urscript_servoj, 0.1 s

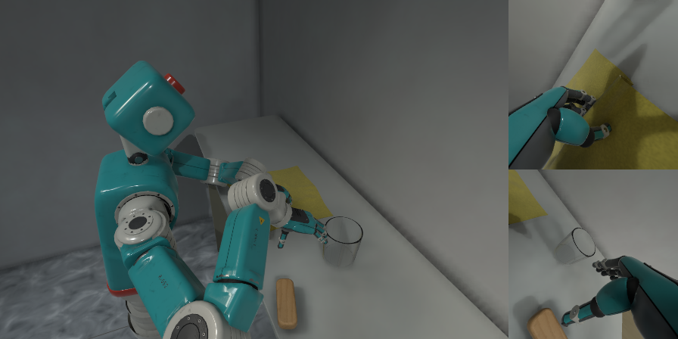R joints 106 78 -66 136 75 -89 61, 330 -206 132, 8 0 -100, 99 -9 8, 63, tips 10 -8 81, 14 69 82, 3 70 83, -8 71 80, -18 68 68. L joints 64 14 -56 111 22 -110 65, 384 7 10, 0 0 -100, -100 -7 0, 24, tips 10 -15 82, 14 -47 82, 2 -51 82, -8 -44 80, -18 -45 72. Torso joints 194. Camera 136 -535 546, 26 79 -56, 94 -33 -3
servoj([1.8447, 1.3670, -1.1598, 2.3703, 1.3023, -1.5606, 1.0576]) # right
rq_move(0) # right
set_thumb([0.010, -0.008, 0.081]) # right
set_index([0.014, 0.069, 0.082]) # right
set_middle([0.003, 0.070, 0.083]) # right
set_ring([-0.008, 0.071, 0.080]) # right
set_little([-0.018, 0.068, 0.068]) # right
servoj([1.1147, 0.2458, -0.9819, 1.9414, 0.3774, -1.9179, 1.1272]) # left
rq_move(157) # left
set_thumb([0.010, -0.015, 0.082]) # left
set_index([0.014, -0.047, 0.082]) # left
set_middle([0.002, -0.051, 0.082]) # left
set_ring([-0.008, -0.044, 0.080]) # left
set_little([-0.018, -0.045, 0.072]) # left
set_torso([0.194])

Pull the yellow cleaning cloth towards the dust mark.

set_thumb([0.010, -0.008, 0.082]) # right
set_index([0.014, 0.070, 0.082]) # right
set_little([-0.018, 0.069, 0.067]) # right
servoj([1.1116, 0.2456, -0.9835, 1.9389, 0.3776, -1.9142, 1.1273]) # left
rq_move(147) # left
set_thumb([0.010, -0.012, 0.082]) # left
set_index([0.014, -0.049, 0.083]) # left
set_middle([0.003, -0.051, 0.083]) # left
set_ring([-0.008, -0.046, 0.081]) # left
set_little([-0.018, -0.047, 0.072]) # left
